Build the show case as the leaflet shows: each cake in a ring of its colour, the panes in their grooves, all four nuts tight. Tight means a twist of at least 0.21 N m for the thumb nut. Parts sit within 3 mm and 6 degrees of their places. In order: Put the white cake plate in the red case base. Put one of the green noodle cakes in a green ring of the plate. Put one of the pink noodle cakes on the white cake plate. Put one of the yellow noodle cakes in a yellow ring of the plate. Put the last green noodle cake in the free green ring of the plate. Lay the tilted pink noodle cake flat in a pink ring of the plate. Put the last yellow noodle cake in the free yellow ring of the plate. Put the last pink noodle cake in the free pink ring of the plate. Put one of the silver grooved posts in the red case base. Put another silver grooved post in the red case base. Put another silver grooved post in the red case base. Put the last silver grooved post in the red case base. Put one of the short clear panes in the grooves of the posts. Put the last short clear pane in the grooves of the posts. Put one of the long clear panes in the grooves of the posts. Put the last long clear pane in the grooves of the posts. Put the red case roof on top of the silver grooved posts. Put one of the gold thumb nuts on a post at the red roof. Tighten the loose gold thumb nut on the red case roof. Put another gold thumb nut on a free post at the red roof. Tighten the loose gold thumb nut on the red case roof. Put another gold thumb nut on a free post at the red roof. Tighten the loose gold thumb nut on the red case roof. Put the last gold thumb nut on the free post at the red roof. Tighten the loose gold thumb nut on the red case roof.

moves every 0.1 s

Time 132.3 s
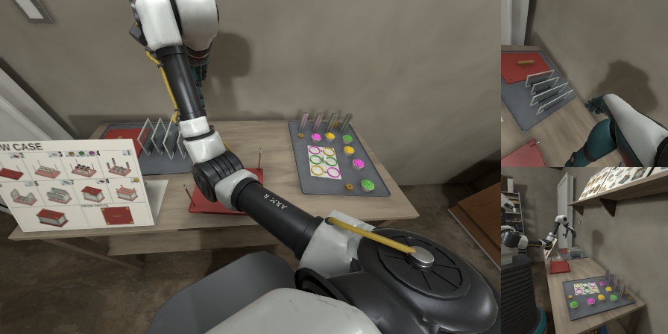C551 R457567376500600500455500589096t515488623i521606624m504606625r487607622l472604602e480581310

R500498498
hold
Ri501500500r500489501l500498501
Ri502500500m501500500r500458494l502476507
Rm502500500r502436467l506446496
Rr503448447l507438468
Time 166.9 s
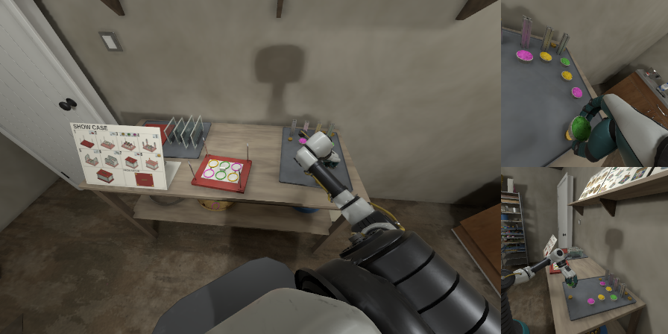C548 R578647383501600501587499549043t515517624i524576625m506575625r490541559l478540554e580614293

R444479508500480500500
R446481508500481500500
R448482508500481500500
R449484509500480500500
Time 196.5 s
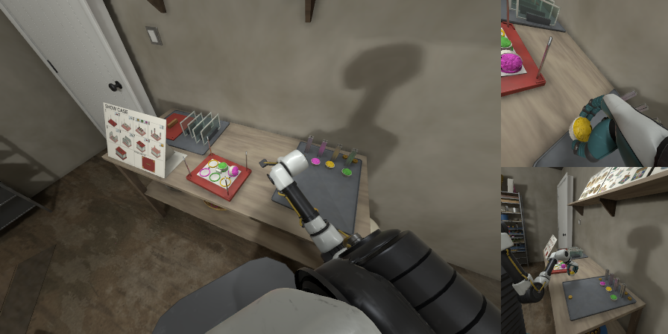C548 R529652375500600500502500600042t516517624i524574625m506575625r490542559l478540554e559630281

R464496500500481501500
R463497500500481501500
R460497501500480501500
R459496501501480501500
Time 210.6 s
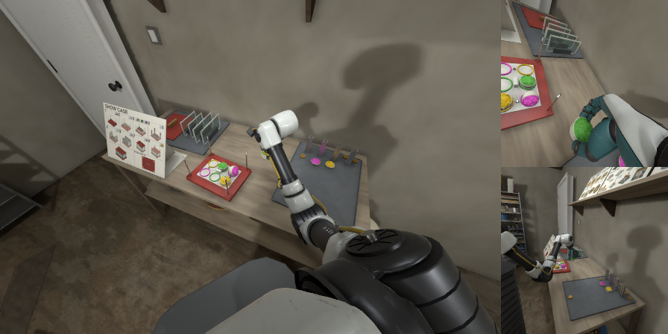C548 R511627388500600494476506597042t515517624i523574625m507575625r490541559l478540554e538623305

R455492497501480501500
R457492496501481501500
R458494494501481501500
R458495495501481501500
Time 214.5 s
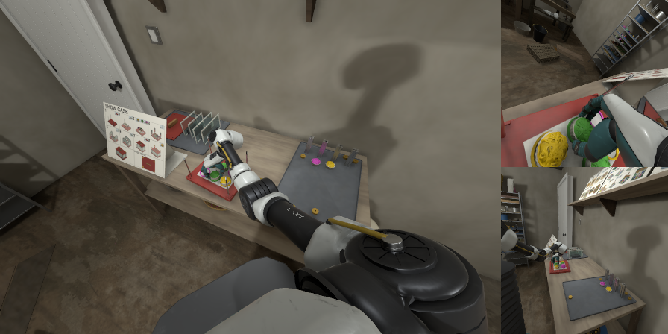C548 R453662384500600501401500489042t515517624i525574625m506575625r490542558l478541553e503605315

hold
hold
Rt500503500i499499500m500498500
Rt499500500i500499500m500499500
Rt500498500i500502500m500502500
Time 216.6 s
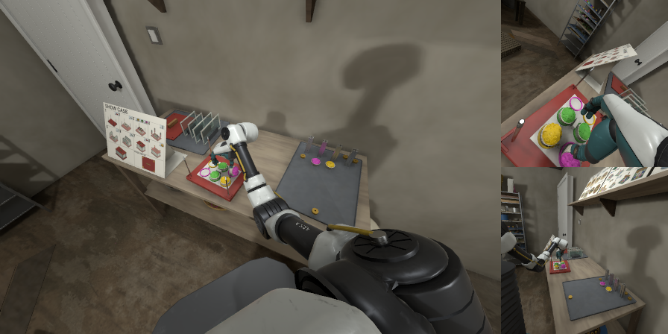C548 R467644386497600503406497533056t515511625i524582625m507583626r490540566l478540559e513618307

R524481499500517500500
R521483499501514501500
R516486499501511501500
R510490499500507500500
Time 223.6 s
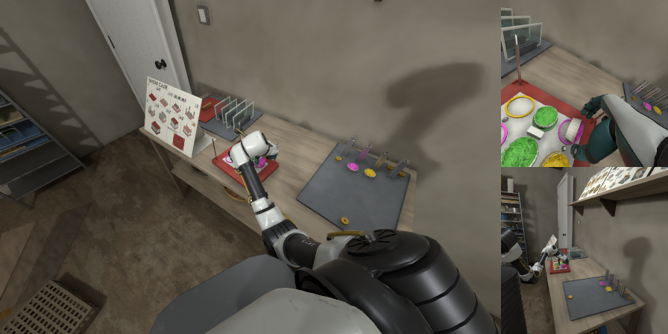C549 R512642387489598514568497573056t515511625i524582625m507583626r490540566l478540559e520628291

R497512500
R498511499
R498506499
hold
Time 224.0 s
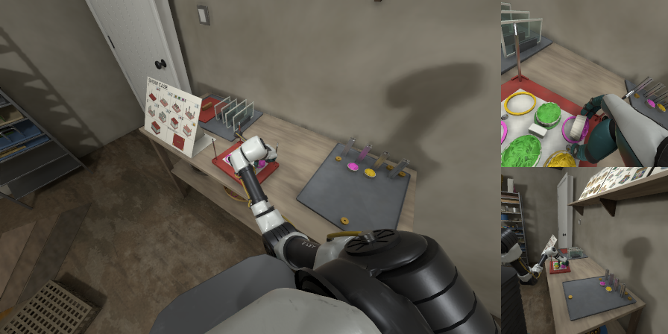C549 R511647388489598515569497572055t515512625i524582625m507582626r490540566l478540559e520629290

hold
Rt500505500i500495500m500495500
R500498499
Ri500495500m500495500
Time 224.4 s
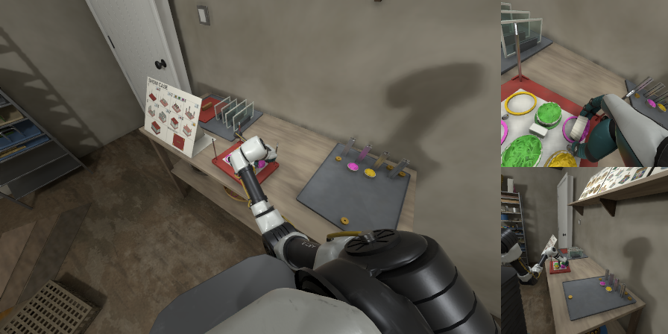C549 R511647388488598515569497572048t515515625i524578625m507578626r490540566l478540559e520629290

Rt500504500i500495500m500494500
Rt500504500i500495500m500494500
Rt500500499i500499500m500499500
Rt500505499i499499500m500498499r500500499l501500499
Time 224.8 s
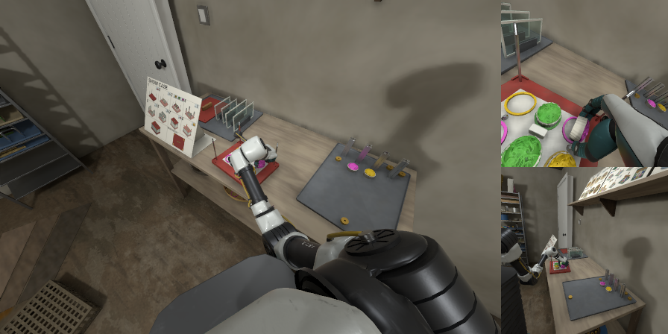C549 R511647388488598515569497572045t515516624i524575626m507575626r490540566l478540559e520629290

Rt501507499r500500497l501500497
Ri500497500m500497499
Rm500496499r500500497
Rt500506500i500496499r500500497l500500498
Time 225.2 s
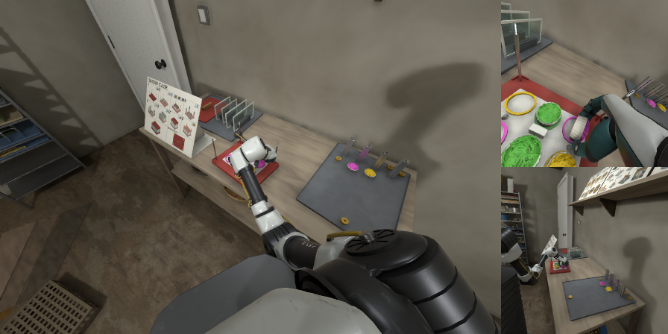C549 R511647388488598515569497572043t515517624i524575626m507575626r490540563l479540557e520629290

Rl500500498
Rr500501498l500500498
hold
R499495499499498497500
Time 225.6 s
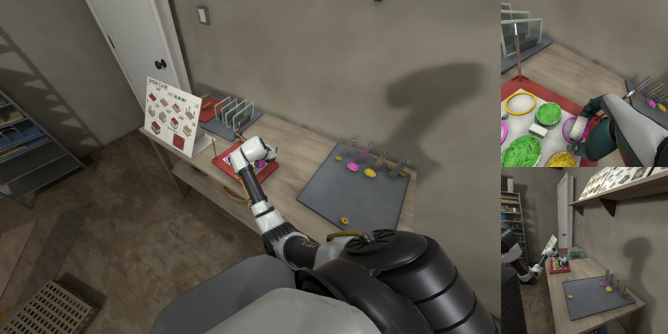C549 R511647388489598515569497572043t515517625i524574625m507575625r490540560l479540554e520629290

R499490499498495493500r500501499l500501499
R498488500496492489500
R498491501495491487500
R498495501494490486500
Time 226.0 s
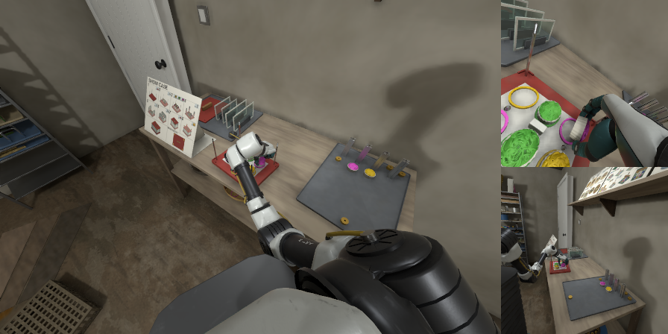C549 R511644388503600508559491580043t515517625i524574625m507575625r490541560l478541554e517627292

R498497501494489486500
R498498501493489486500
R498498501493490486500
R498499500492490486500
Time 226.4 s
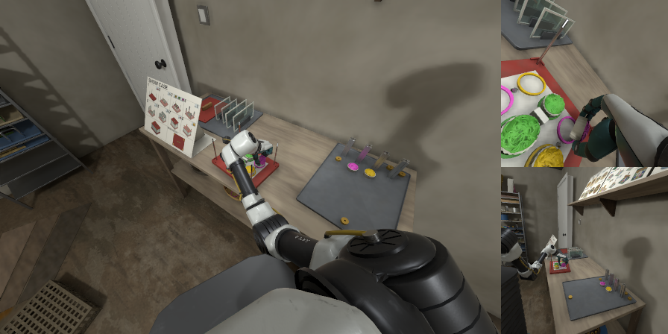C549 R511644389520598501546490588043t515517625i524574625m507575625r490541560l478541554e513625294

R498499500492490487500
R498500501491490487500
R498501501490490488500
R498503501490490488500
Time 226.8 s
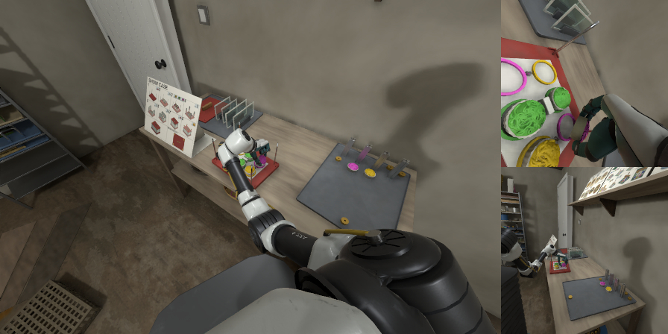C549 R511645389540591491530496595043t515517625i524574625m507575625r490541560l478541554e510623297

R498506500491492490500
R499505500494494493500
hold
R500499498500499499500
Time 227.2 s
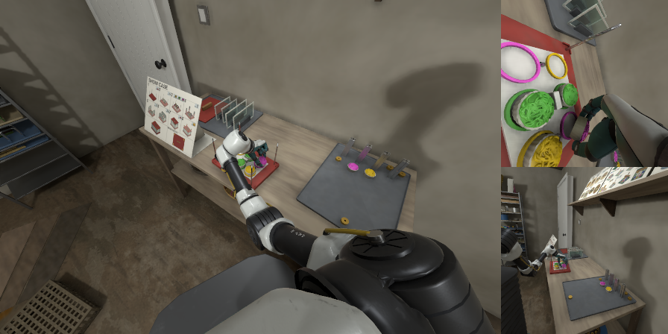C549 R512647389549586488523501597043t515517625i524574625m507575625r490541560l478541554e509621298

hold
hold
R499498499
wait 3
R500499499t501506499i500498500m499497499
R501501499t501505499
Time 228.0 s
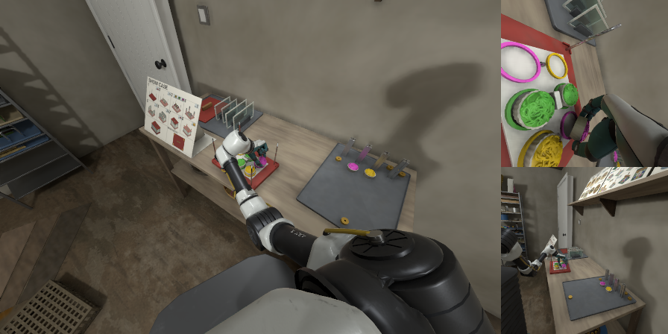C549 R511647389549586488523501597043t515517625i524574625m507575625r490541560l478541554e509621298

R500502499
R499501499m500498500l500500501
R497501499t501504500r500500501
R497501499
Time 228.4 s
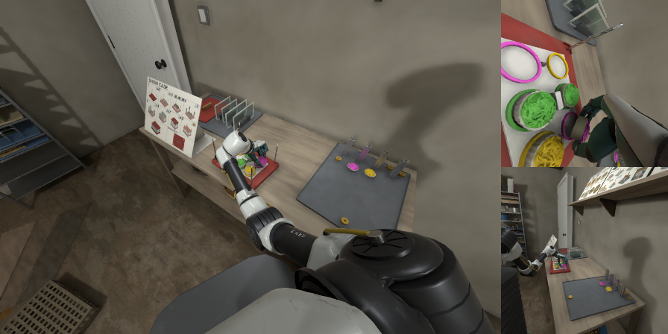C549 R511648390549586488523501597043t515517624i524574625m506575625r490541560l478541554e509621299

R497501500i499499500
R496501500l501499501
R496501500
R496501500t500504500i500499500
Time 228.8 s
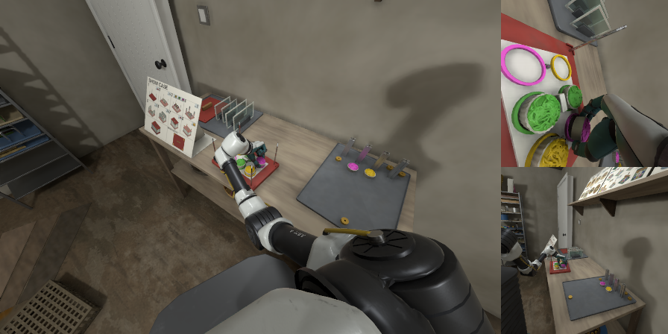C549 R510649390549586488523501597043t516517625i523574625m506575626r490541561l479540555e508621299

R497500500500500500500
R497500500t499504499
R497499499r500500501
hold
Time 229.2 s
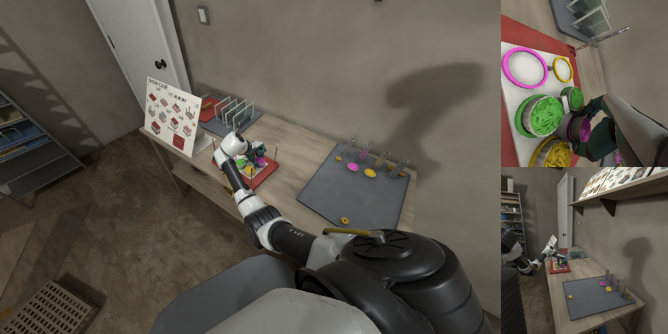C549 R509649390549586488523501597042t515517624i523575626m506575626r490541561l479540555e507620299

hold
hold
R501499498t500505500i500498500m500497499r500500499
R501499497t500504500
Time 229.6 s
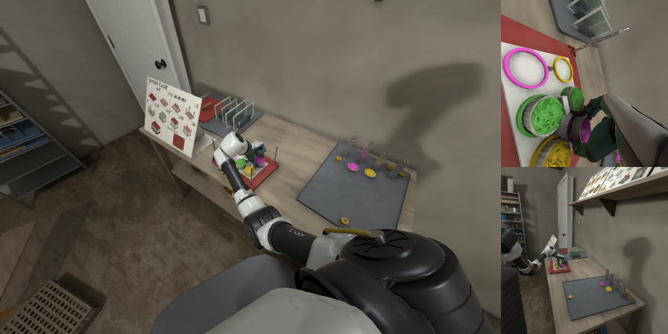C549 R509649390549586488523501597042t515518624i523575626m506575626r490541561l479540555e507620299

R501499497t500501500i500499500m500499500
Rt500499500i500501500m500501500r500500501
Rt500496500i500503500m500504500
Rt500495500i500505500m500505500
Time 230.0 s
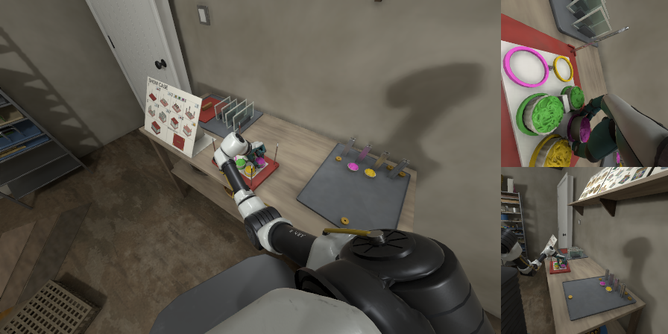C549 R509649390549586488523501597047t515515624i523577626m506578626r490541562l479540556e508621298

Rt500494500i500508500m500506500r500500502l500500502
Rt500497500i500507500
Rr500499503l500499502
Ri501500500r500500502l500500502
Ri500498500
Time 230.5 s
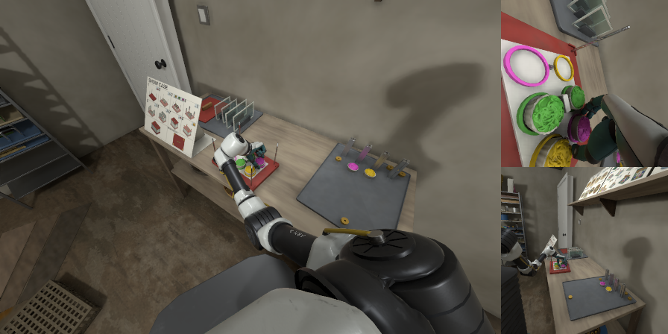C549 R509650390549586488523501597057t515511624i523584626m506583626r491540564l479539558e508621298

Rr500500501
Rl500500501
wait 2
R500485498
R501471498
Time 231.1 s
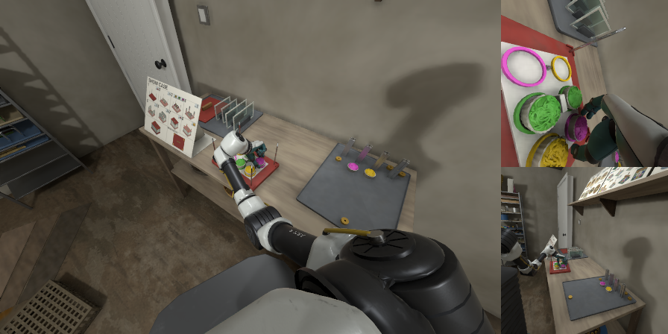C549 R509646390549586488523501597056t515511624i523582626m506583626r491540566l479539560e508621298

R505457499502502501500
R511451500504504502500t500498500i500502500m500501500
R523450501507505503500
R535455501508505503500t500497500i500503500m500502500
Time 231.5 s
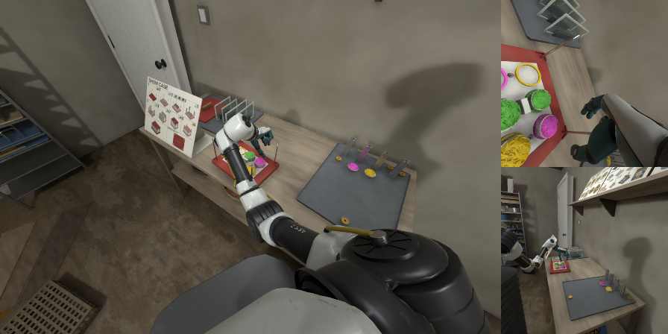C549 R516628390545589492528495596059t515510624i523584626m506583626r491540566l479539560e509619302

R546464500509507503500
R552470501509510503500
R554477502509513503500
R555480503510515503500
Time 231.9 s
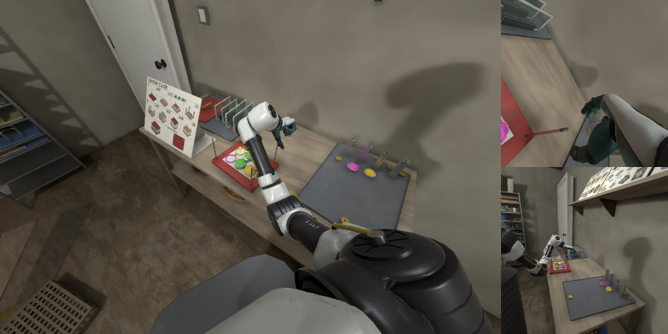C549 R537617392540592497542484589061t515508624i523585626m506585626r491540566l479539560e524619307

R554486502510516503500
R553490502509517503500
R553493501509518503500
R552494501508518502500
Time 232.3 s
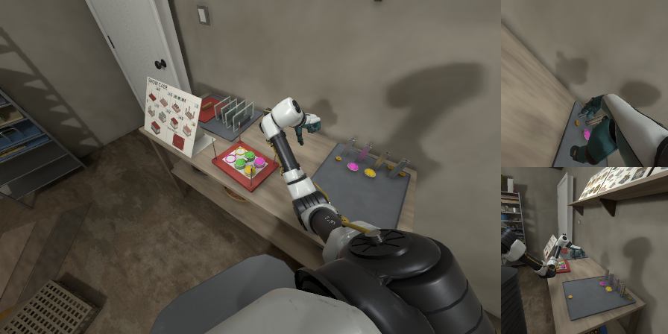C549 R557614393536593500561477576061t515508624i523585626m506585626r491540566l479539560e543617310

R551495501508518502500
R550496501507518503500
R549496501507518503500
R548496501507519503500
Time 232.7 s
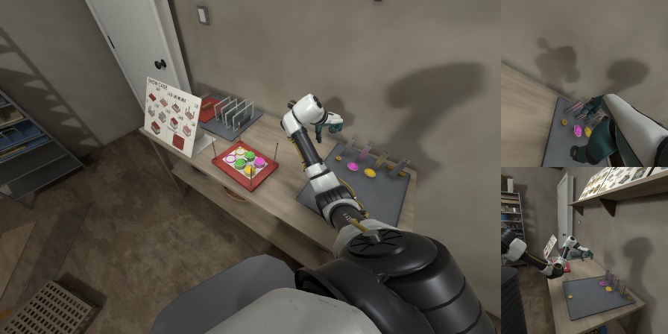C549 R580613394531595501581473552062t515508624i523585626m506585626r491540566l479539560e559612311

R547496499506519504500
R548496497506518504500
R549496495506518504500
R549496493505518504500
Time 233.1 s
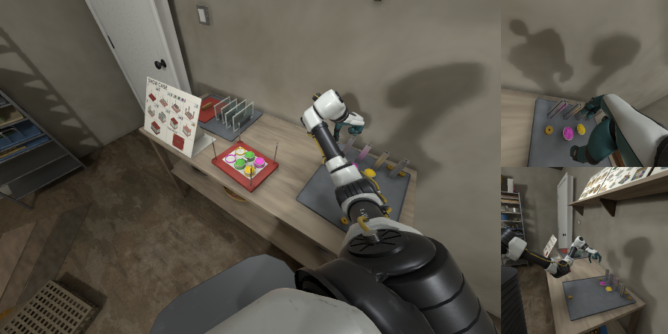C549 R600612393525597501593475526062t515508624i523585626m506585626r491540566l479539560e571604311

R550495492504519505500
R550495489504518506500
R551496485504518507500
R552499480503517508500
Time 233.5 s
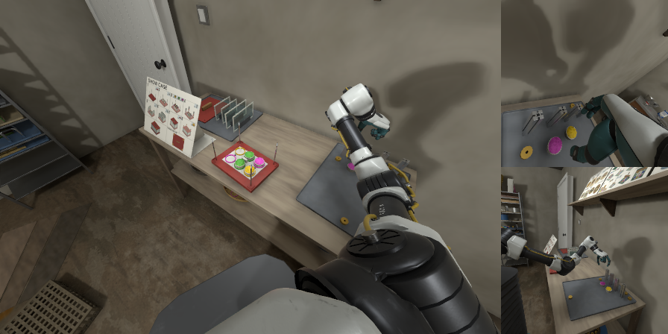C549 R618612389518598501598482503062t515508624i523585626m506585626r491540566l479539560e583594311

R549510477501516509500
R542521475500513509500
R531536477500511507500
R522545481501509506500
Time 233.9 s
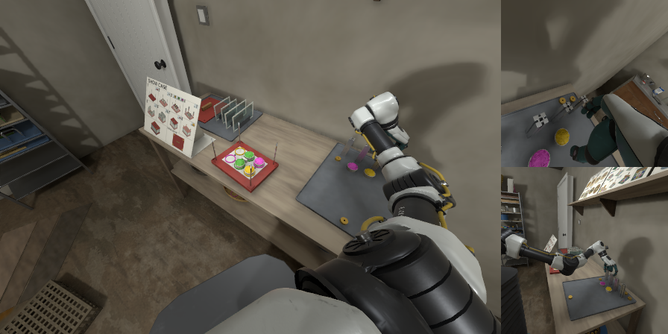C549 R637624380505600499598495481062t515508624i523585626m506585626r491540566l479539560e593586305

R512552488501507505500
R507550494500506503500
R501542497500504502500
R499529498500502500500
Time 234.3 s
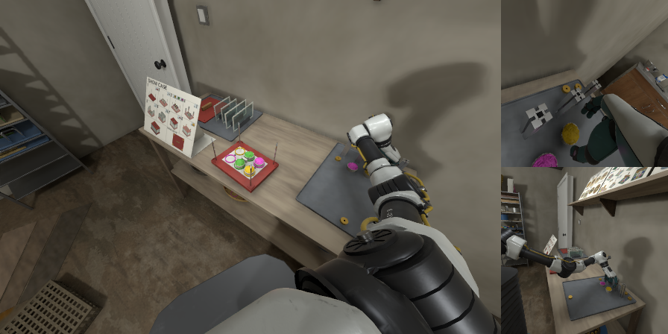C549 R640643377500600500596500474062t515508624i523585626m506585626r491540566l479539560e588593306

R499514498500501499500
hold
hold
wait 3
R498497498
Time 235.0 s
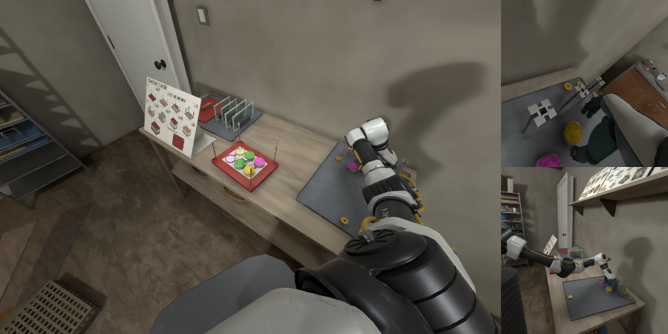C549 R640646378500600500596500473062t515508624i523585626m506585626r491540566l479539560e585595307

hold
R498497497
hold
hold
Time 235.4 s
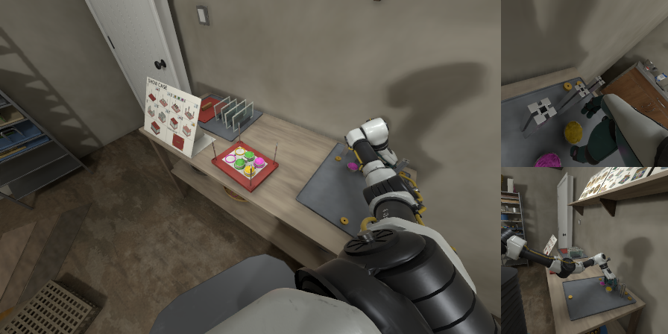C549 R639646377500600499596500473062t515508624i523585626m506585626r491540566l479539560e586595307

hold
R499507499501500500500t501504500i500499500m500498500
R499517499t501506500i500498500m500497499r499500498l500500498
R498521498t500502500i500499500m500499500r499500500l501500500
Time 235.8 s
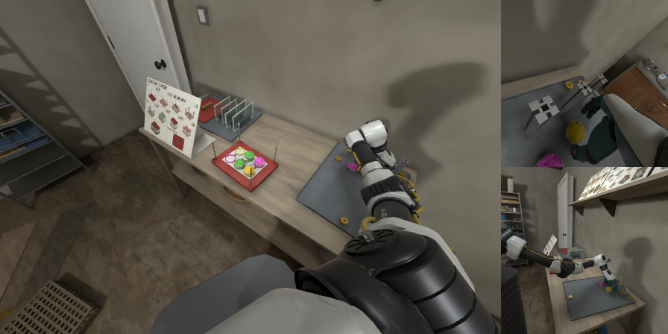C549 R640648378500600500596500473059t515510624i523585626m506584626r491540566l479539560e584596308

R497518498t500506500i500497500m500497500r500500499l500500499
R498509498t500501500i500499500m500499500r500500501l500500501
R498502498t500505500i500498500m500497500r500500499l500500499
Rt500497500m500501500r500500501l500500501
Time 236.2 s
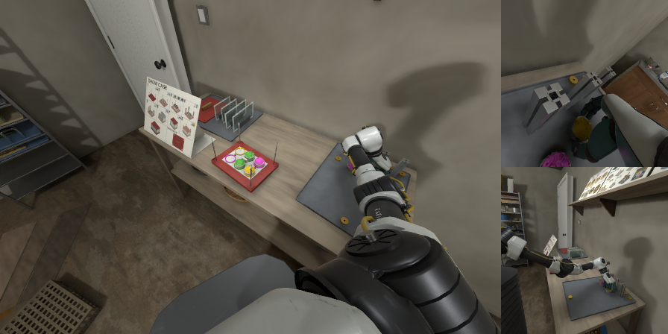C549 R639655378500600500596500473051t515516624i523582626m506581625r490540565l478539559e581598309

Rt500504500i500496500m500495500
Ri500496500m500495500
Ri500495500
Rt500504500i500495500m500495500
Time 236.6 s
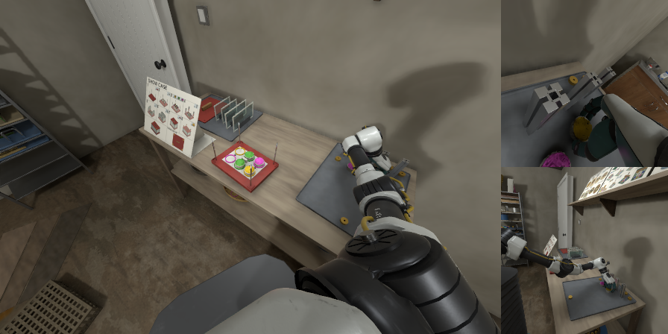C549 R639655378500600500596500473045t515517625i523578626m506577626r490540566l478539560e581598309

Rt500499500i500494500m501500500
Ri500494500
Rt500503499i500499499m500498499
Rt500509499i500499499m499496499r500500498l501500498
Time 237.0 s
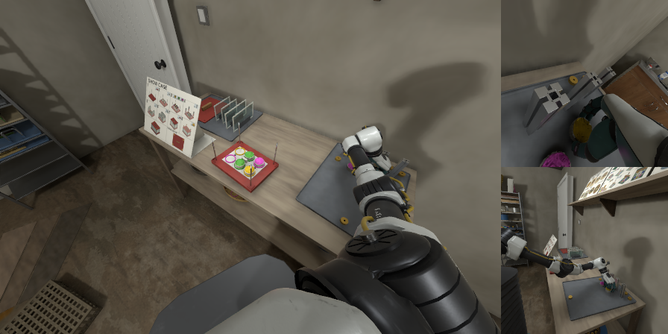C549 R639655378500600500596500473044t515516624i524575625m507576625r490540566l478539560e581598309

Rr500500497
Rt500507500l501500497
R499491497i500497500r500500497
R499478497t500505499r500500497l500500498
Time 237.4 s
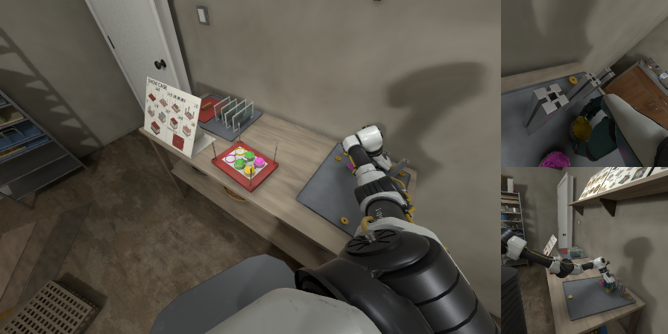C549 R639653377500600500596500473043t515518625i524575625m506576625r490540562l479539557e582598309

R499466497l500500498
R498460497
R493454499500499501500r500501498l500501498
R485449503500497501500
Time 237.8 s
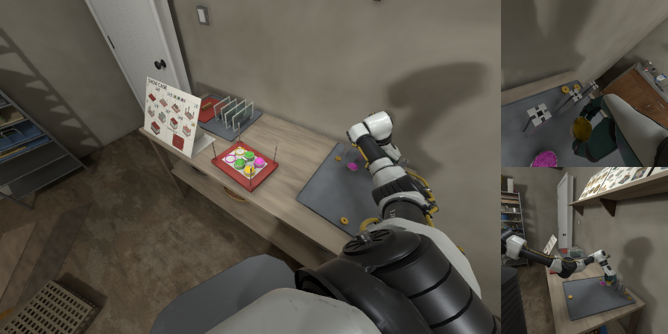C549 R638636378500600500597500474043t515518624i524575625m506576625r490541560l479540554e589592305

R473454508501493501500
R460468512501489501500
R450483515500487501500
R446495518500485501500
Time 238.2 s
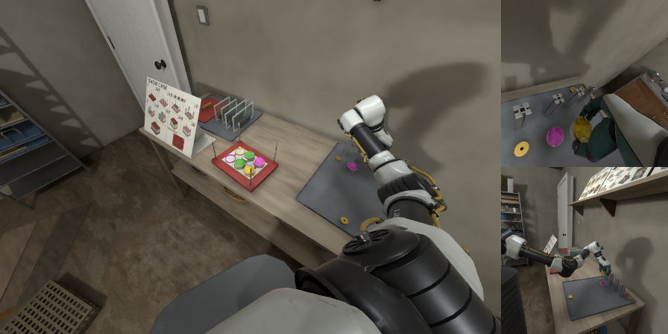C549 R621625384499600501599501490043t515518624i524575625m506576625r490541559l478540554e591590305

R444503519500484501500
R446506518501484501500
R446507517501483501500
R447507518500483500500
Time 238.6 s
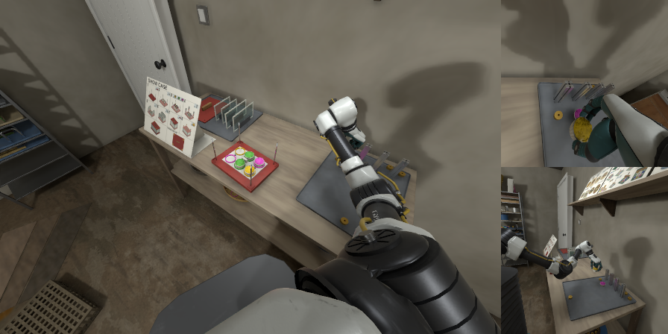C549 R601628391498600502599502510043t515518624i524575625m506576625r490541559l478540554e580600308

R447507519500483500500
R446506520500482500500
R446505519501482500500
R445505518501483501500
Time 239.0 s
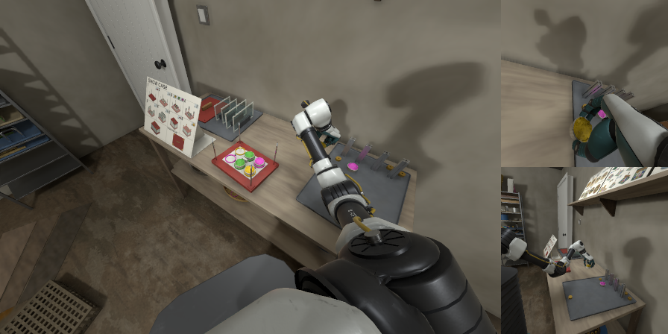C549 R577631400498600501593502538043t515518624i524575625m506576625r490541559l478540554e563608313

R444504516500484501500
R444502514500484500500
R444501511501485500500
R443501509501486500500
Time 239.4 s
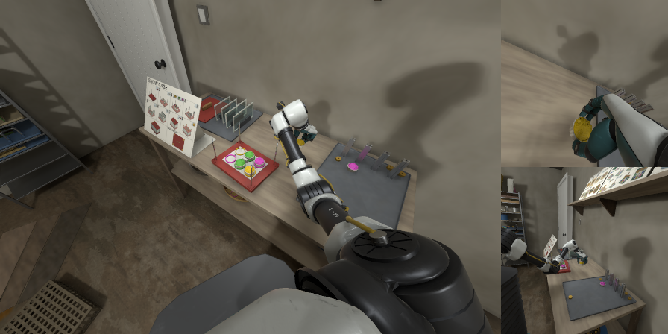C549 R554633406497600500582502557043t515518624i524575625m506576625r490541559l478540554e546611316

R443500508501487500500
R443499507500488500500
R443499505500489500500
R443497503501489500500
